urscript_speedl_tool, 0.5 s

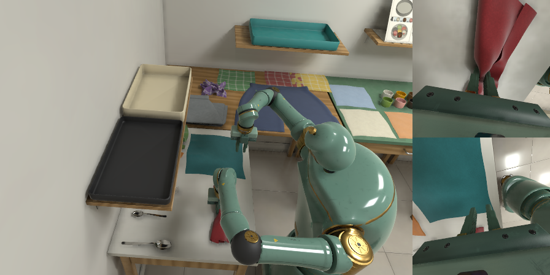R 207 910 918, 0 100 0, 100 0 -5, 22. L 111 1012 655, 0 100 0, 100 0 -5, 11. Base. Camera 1028, 4 68 73, 100 -5 0

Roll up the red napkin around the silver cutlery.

speedl(in_tool([0.000, 0.000, 0.000, 0.00, 0.00, 0.00]), a=5) # right
rq_move(204) # right
speedl(in_tool([-0.002, 0.002, -0.043, 0.00, 0.00, 0.00]), a=5) # left
rq_move(237) # left
set_base([0.000, 0.000, 0.000])
